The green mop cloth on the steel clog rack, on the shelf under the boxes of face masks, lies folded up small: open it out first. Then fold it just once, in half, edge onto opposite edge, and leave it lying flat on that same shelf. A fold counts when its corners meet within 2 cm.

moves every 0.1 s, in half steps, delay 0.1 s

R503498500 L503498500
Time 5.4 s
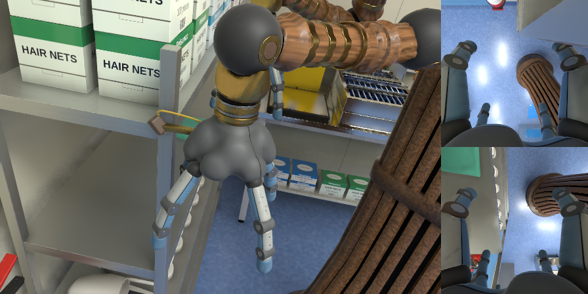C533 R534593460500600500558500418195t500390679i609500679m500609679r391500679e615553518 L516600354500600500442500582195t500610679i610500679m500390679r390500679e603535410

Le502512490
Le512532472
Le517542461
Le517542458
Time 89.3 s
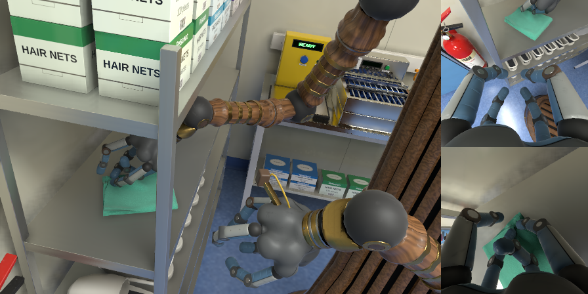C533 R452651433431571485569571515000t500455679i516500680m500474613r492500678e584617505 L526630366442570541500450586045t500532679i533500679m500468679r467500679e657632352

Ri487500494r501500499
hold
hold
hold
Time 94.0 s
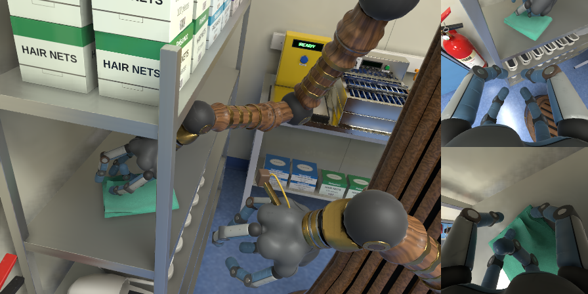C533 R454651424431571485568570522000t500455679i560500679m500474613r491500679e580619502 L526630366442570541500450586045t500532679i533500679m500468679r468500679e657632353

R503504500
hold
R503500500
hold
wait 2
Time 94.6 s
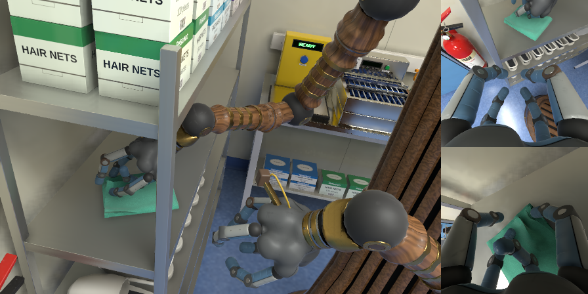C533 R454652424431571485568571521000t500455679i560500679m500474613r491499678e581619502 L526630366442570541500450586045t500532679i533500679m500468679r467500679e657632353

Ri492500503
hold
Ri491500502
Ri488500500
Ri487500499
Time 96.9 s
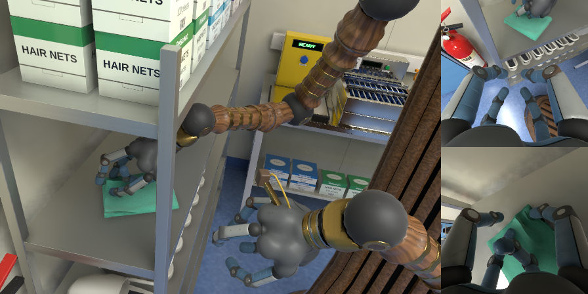C533 R454652424431571485568571521000t500455679i559500678m500474613r491499678e581619502 L526630366442570541500450586045t500532679i533500679m500468679r467500679e657632353

Ri511500500
hold
hold
hold
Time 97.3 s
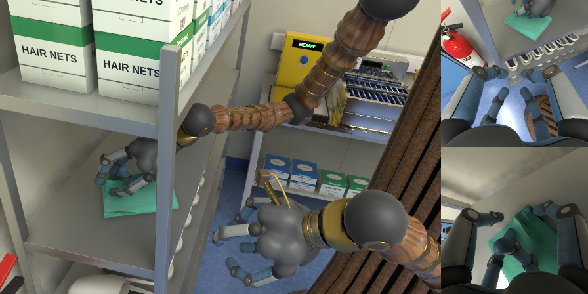C533 R454652424431571485568571521000t500455679i569500679m500474613r491499678e581619502 L526630366442570541500450586045t500532679i533500679m500468679r468500679e657632353

hold
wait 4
R503498500503500502500
R503498500508500503500
R502498497510500502500
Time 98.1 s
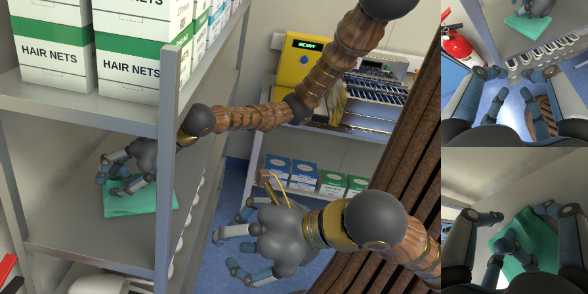C533 R454652424430570486567571523000t500455679i570500678m500474613r491499678e580619502 L526630366442570541500450586045t500532679i533500679m500468679r468500679e657632353

R502498497509500501500
R504498498504500501500
R503498500
hold
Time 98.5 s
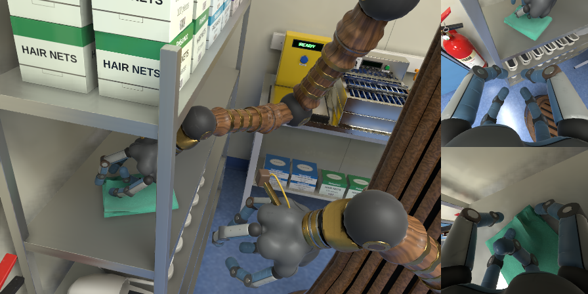C533 R454652424430570490566570526000t500455679i570500678m500474613r491499678e579619501 L526630366442570541500450586045t500532679i533500679m500468679r468500679e657632353

hold
Ri487500501
R503498500i490500502
Ri490500502
Ri489500501
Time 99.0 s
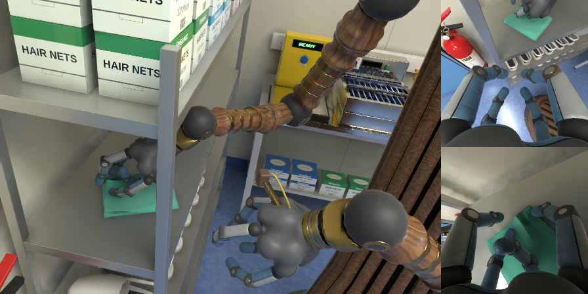C533 R454652424430570490566570526000t500455679i561500680m500474613r492499678e579619501 L526630366442570541500450586045t500532679i533500679m500468679r468500679e657632353

Ri488500500
Ri487500500
Ri487500499
Ri487500499
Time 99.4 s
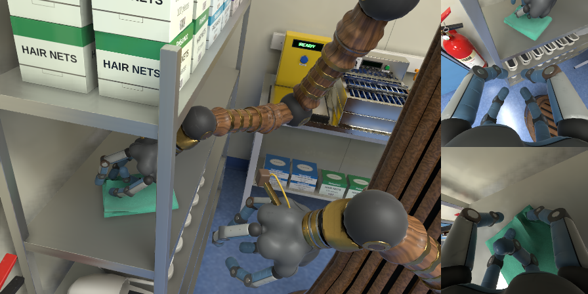C533 R454652424430570490566570526000t500455679i547500680m500474613r491499678e579619501 L526630366442570541500450586045t500532679i533500679m500468679r468500679e657632353

hold
hold
hold
hold
R502500501493500500500
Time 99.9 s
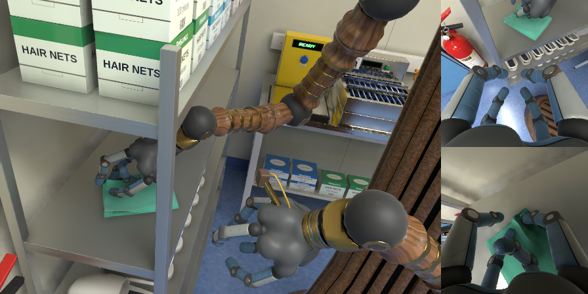C533 R454652424430570490566570526000t500455679i538500679m500474613r491499678e579619501 L526630366442570541500450586045t500532679i533500679m500468679r467500679e657632353

R502500501487500498500
R503500502483500496500
R503500502483500496500
R502498501
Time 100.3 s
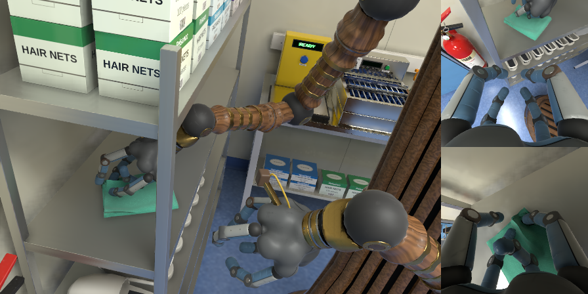C533 R454652424431570483568571519000t500455679i537499679m500474613r492499678e582618503 L526630366442570541500450586045t500532679i533500679m500468679r467500679e657632353

hold
hold
hold
hold
Ri509502499
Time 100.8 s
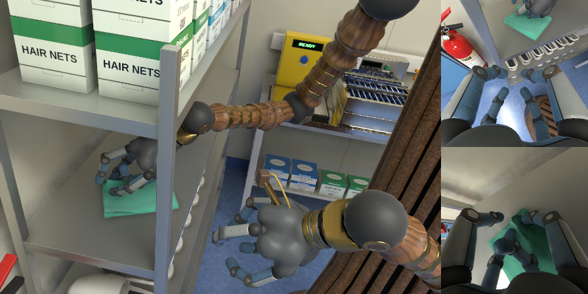C533 R454652424432570481568571518000t500455679i537498679m500474613r491499678e582618503 L526630366442570541500450586045t500532679i533500679m500468679r468500679e657632353

hold
Ri510502500
Ri511501501
Ri508501501
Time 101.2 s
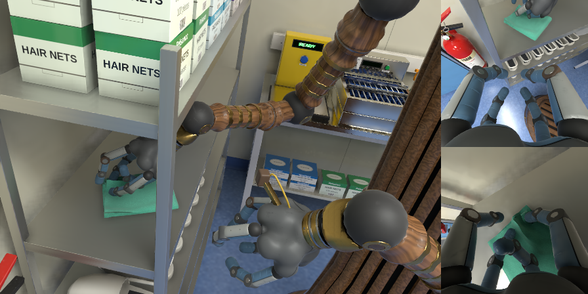C533 R454652424432570481568571518000t500455679i546499678m500474613r491499678e582618503 L526630366442570541500450586045t500532679i533500679m500468679r467500679e657632353

R503500500498500499500
hold
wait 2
Rr492501501
hold
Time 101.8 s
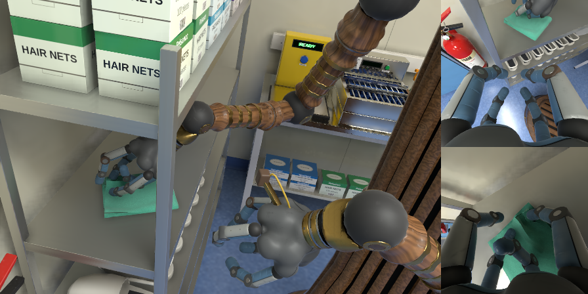C533 R454652424432571481569571517000t500455679i550498679m500474613r491499678e582618503 L526630366442570541500450586045t500532679i533500679m500468679r467500679e657632353

Rr492501501
Rr492501501
Rr492501500
Rr492501500
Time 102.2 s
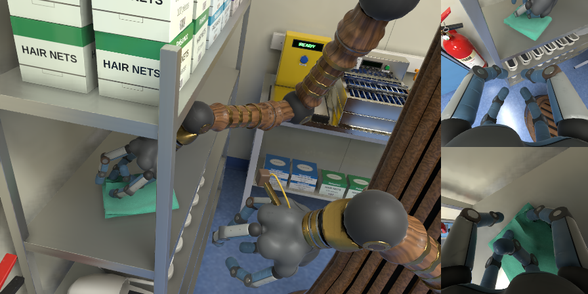C533 R454652424432571481569571517000t500455679i550498679m500474613r484499678e582618503 L526630366442570541500450586045t500532679i533500679m500468679r467500679e657632353

Rr492501500
Rr490500501
hold
hold
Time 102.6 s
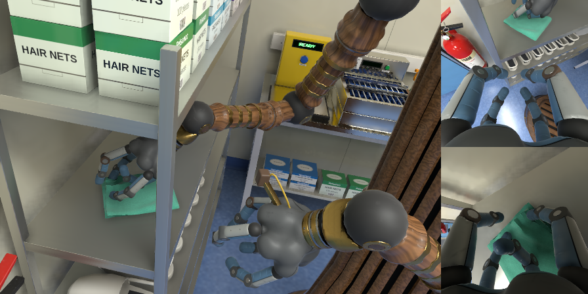C533 R454652424432571481569571517000t500455679i550498679m500474613r475500678e582618503 L526630366442570541500450586045t500532679i533500679m500468679r467500679e657632353

hold
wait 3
Rr491501499
hold
Rr490501500
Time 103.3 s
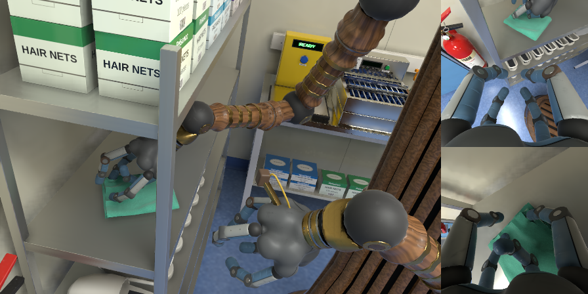C533 R454652424432571481569571517000t500455679i550498679m500474613r471499678e582618503 L526630366442570541500450586045t500532679i533500679m500468679r468500679e657632353

Rr488500502
hold
hold
hold
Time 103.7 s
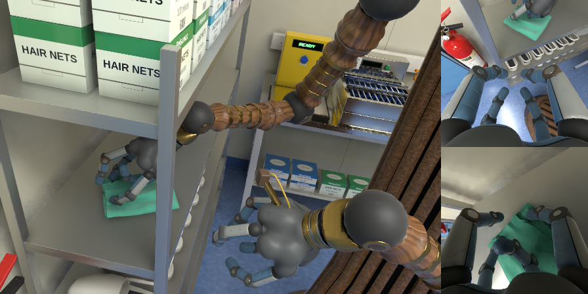C533 R454652424432571481569571517000t500455679i550498679m500474613r458499678e582618503 L526630366442570541500450586045t500532679i533500679m500468679r468500679e657632353

hold
hold
R500498500504496501500
R498496499508492503500e477482523
R498496499509490504500e470474533
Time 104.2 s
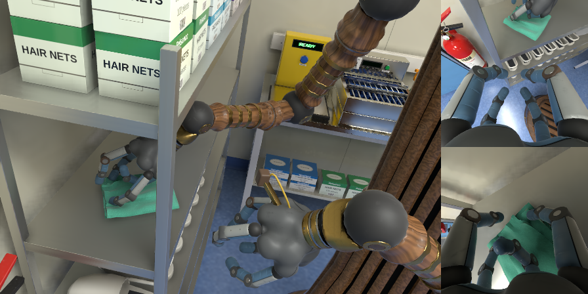C533 R454652424432571481568571520000t500455679i551499679m500474613r457499679e579616506 L526630366442570541500450586045t500532679i533500679m500468679r468500679e657632353

R500496497509490504500e471476528
R501496498
hold
hold
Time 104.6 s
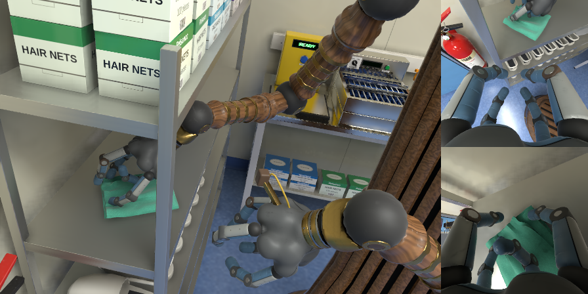C533 R453651424432570481565571527000t500455679i552500679m500474613r456498679e576613510 L526630366442570541500450586045t500532679i533500679m500468679r468500679e657632352

Ri505500500r508502501
hold
Ri505500500r508501501
Rr508501501
Rr508501501
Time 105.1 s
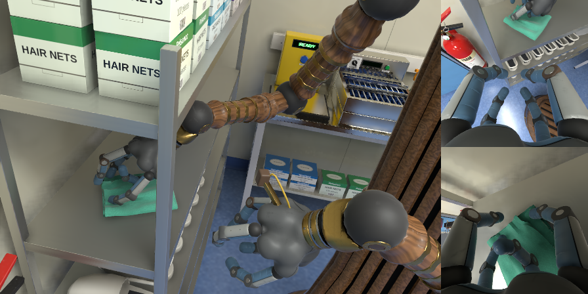C533 R453651424432570481565571527000t500455679i557500679m500474613r464498680e576613510 L526630366442570541500450586045t500532679i533500679m500468679r468500679e657632352

Rr508502501
Rr508502500
Rr508502500
Rr508502500
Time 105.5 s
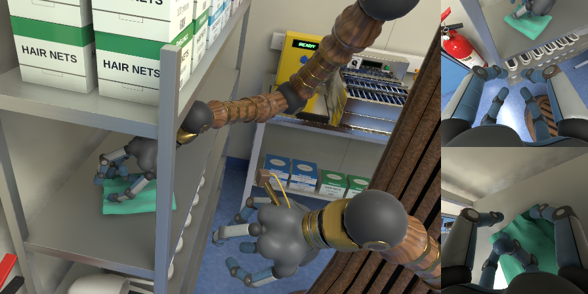C533 R453651424432570481565571527000t500455679i557500679m500474613r473498681e576613510 L526630366442570541500450586045t500532679i533500679m500468679r467500679e657632352

Rr508502500
Rr508502499
Rr508502499
Rr509501498
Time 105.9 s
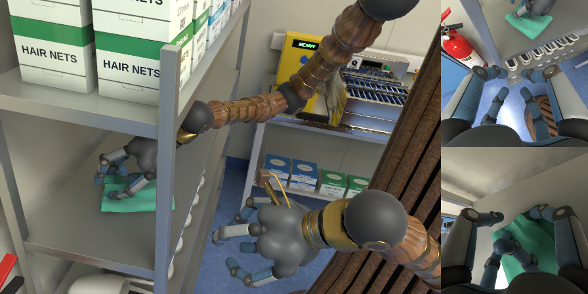C533 R453651424432570481565571527000t500455679i557500679m500474613r482499681e576613510 L526630366442570541500450586045t500532679i533500679m500468679r467500679e657632352

hold
Rr505501499
hold
hold
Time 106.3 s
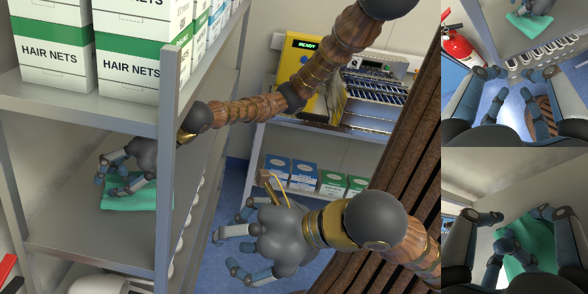C533 R453651424432570481565571527000t500455679i557500679m500474613r489499679e576613510 L526630366442570541500450586045t500532679i533500679m500468679r468500679e657632352

hold
R503498500503500500500
R503498500504500501500
R503500500
R504500498502500501500
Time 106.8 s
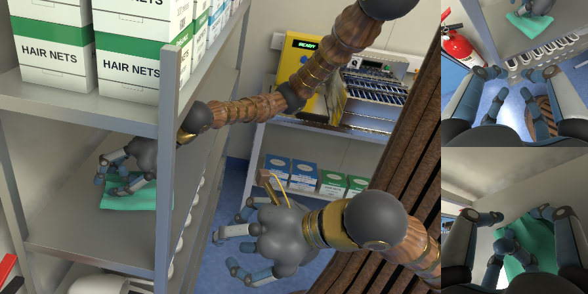C533 R453651424431571482565570529000t500455679i557500679m500474613r490499679e575613509 L526630366442570541500450586045t500532679i533500679m500468679r467500679e657632352

R503498500502500501500
hold
hold
Ri489500501
hold
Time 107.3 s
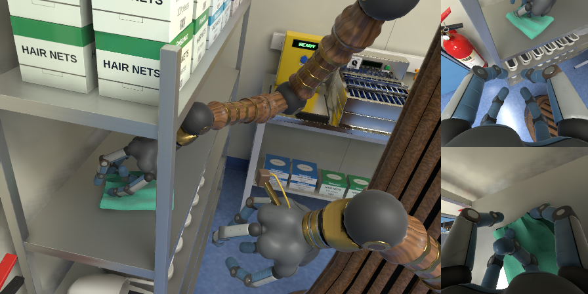C533 R453652424431570483565570529000t500455679i556500679m500474613r490499679e575613509 L526630366442570541500450586045t500532679i533500679m500468679r467500679e657632352

Ri489500500
Ri489500499
hold
hold
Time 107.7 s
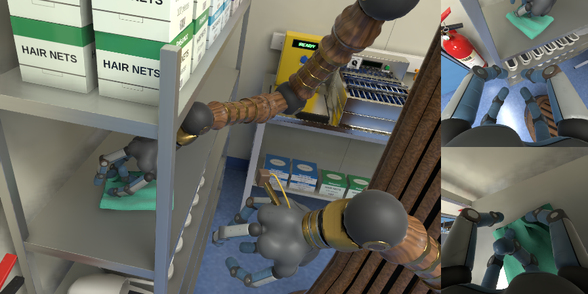C533 R453652424431570483565570529000t500455679i542500679m500474613r490499679e575613509 L526630366442570541500450586045t500532679i533500679m500468679r467500679e657632352

hold
hold
hold
R504498498502508501500
R504498498502516501500
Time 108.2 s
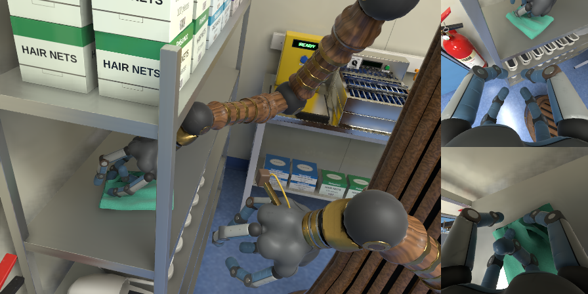C533 R453652424431570484565571528000t500455679i540500679m500474613r490499679e576614508 L526630366442570541500450586045t500532679i533500679m500468679r467500679e657632352

R505498496503518500500
R505498496504518501500
hold
hold
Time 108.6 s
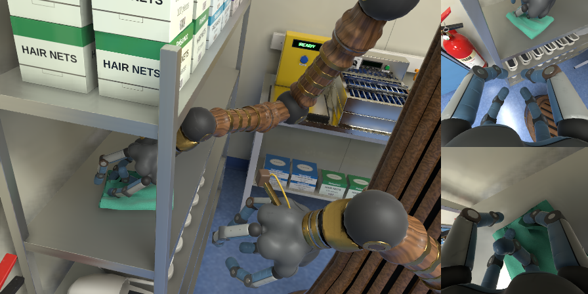C533 R454652424429570494568570522000t500455679i540500679m500474613r491499679e577618501 L526630366442570541500450586045t500532679i533500679m500468679r468500679e657632352

hold
hold
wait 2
Ri492500501
hold
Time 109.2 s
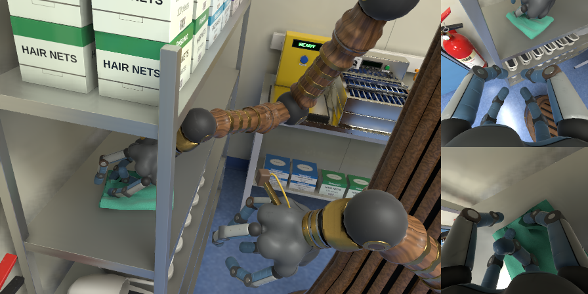C533 R454652424429570494568570522000t500455679i540500679m500474613r491499679e577618501 L526630366442570541500450586045t500532679i533500679m500468679r468500679e657632352

Ri492500501
Ri491500500
Ri490500499
Ri490500499
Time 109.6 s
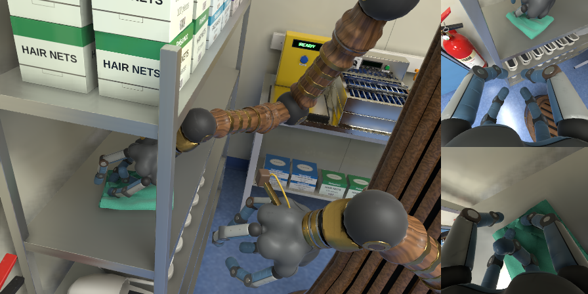C533 R454652424429570494568570522000t500455679i532500680m500474613r491499679e577618501 L526630366442570541500450586045t500532679i533500679m500468679r467500679e657632352

hold
hold
hold
hold
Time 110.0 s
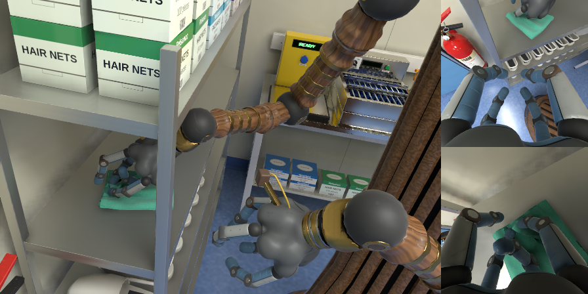C533 R454652424429570494568570522000t500455679i522500679m500474613r491499679e577618501 L526630366442570541500450586045t500532679i533500679m500468679r467500679e657632352

hold
R503496500
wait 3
Ri492500499r504500497
hold
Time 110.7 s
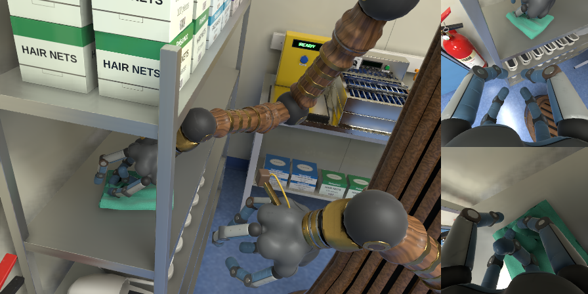C533 R454651424429570494568570522000t500455679i521500679m500474613r491500679e577618501 L526630366442570541500450586045t500532679i533500679m500468679r467500679e657632352

Ri491500499
Ri489500497
Ri488500495
Ri489500495
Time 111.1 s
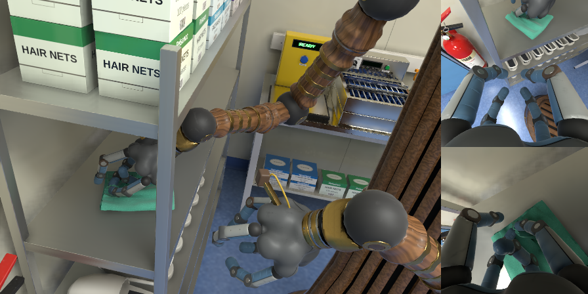C533 R454651424429570494568570522000t500455679i513500679m500474613r493499677e577618501 L526630366442570541500450586045t500532679i533500679m500468679r468500679e657632352

hold
hold
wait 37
R504494501
R506490499497502500500
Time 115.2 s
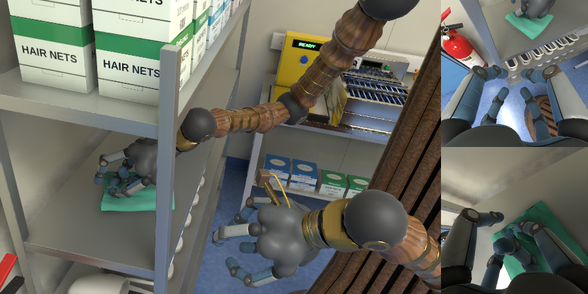C533 R454651424429570494568570522000t500455679i510500678m500474613r491500678e577618501 L526630366442570541500450586045t500532679i533500679m500468679r467500679e657632352

R507484500494502501500
R509480501494502501500
R509478501492502501500
R509478501492502501500
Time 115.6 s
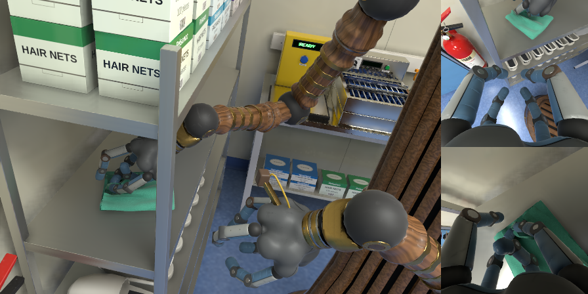C533 R455647424429569491568572517000t500455679i510500678m500474613r491500678e578618502 L526630366442570541500450586045t500532679i533500679m500468679r468500679e657632352

R506484502494502501500
R506490499
hold
hold
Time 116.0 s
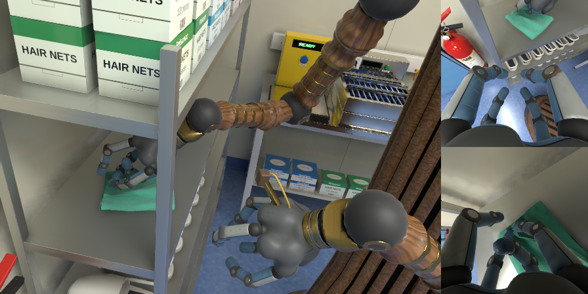C533 R455645424428569490568572514000t500455679i510500678m500474613r490500678e579618502 L526630366442570541500450586045t500532679i533500679m500468679r468500679e657632352

R503496500
hold
hold
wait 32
R510492507499500502500
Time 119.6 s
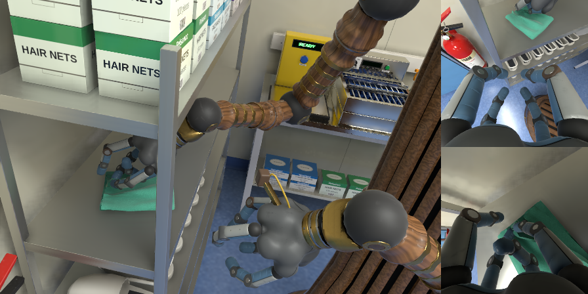C533 R455645424428569490568572514000t500455679i510500678m500474613r490500678e579618502 L526630366442570541500450586045t500532679i533500679m500468679r467500679e657632352

R519486515498502503500
R532476527497504508500
R543466533495506511500
R551466538495506511500
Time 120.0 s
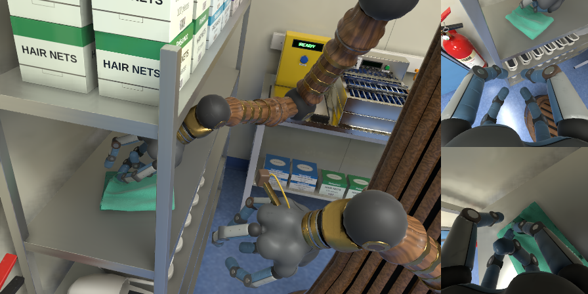C533 R461640430424565491564576510000t500455679i510500678m500474613r490500678e587615509 L526630366442570541500449586045t500532679i533500679m500468679r468500679e657632352

R555468536495506511500
R560472530497508508500
R563474525498508506500
R567476523501510506500
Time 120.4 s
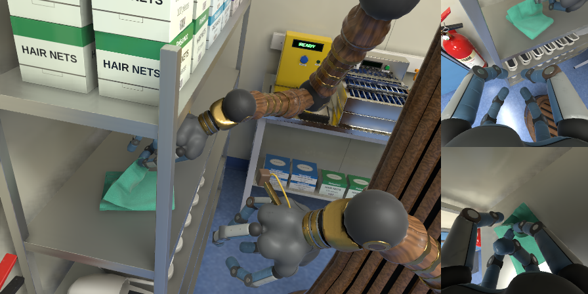C533 R474634437420559493559581505000t500455679i510500678m500474613r490500678e599610518 L526630366442570541500450586045t500532679i533500679m500468679r467500679e657632353

R572480519502510504500
R575484515500510503500
R575490515499510504500
R573498514501510506500
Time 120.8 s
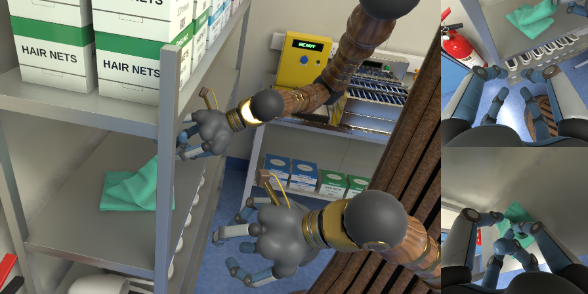C533 R488630441417556498556583501000t500455679i510500678m500474613r490500678e609607522 L526630366442570541500449586045t500532679i533500679m500468679r468500679e657631353

R572504512501508506500
R572512512501508506500
R574520510502510504500
R573522507501510506500
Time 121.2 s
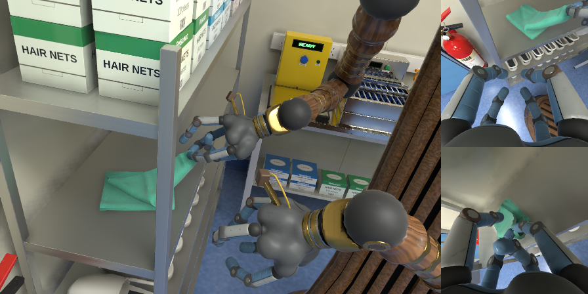C533 R506633444415552505552585497000t500455679i510500678m500474613r490500678e625600526 L526630366442570541500450586045t500532679i533500679m500468679r468500679e657631353

R571524506501510506500
R570528505501510506500
R567528503501510506500
R558526501501508506500
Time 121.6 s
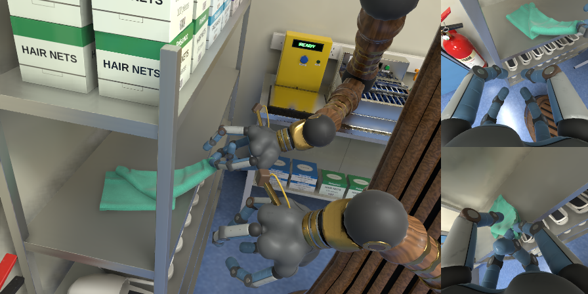C533 R519638445413549511548587494000t500455679i510500678m500474613r490500678e633596526 L526630366442570541500450586045t500532679i533500679m500468679r467500679e656631353

R547524499501506506500
R533518498500504503500
R518510498502504501500
R507504500
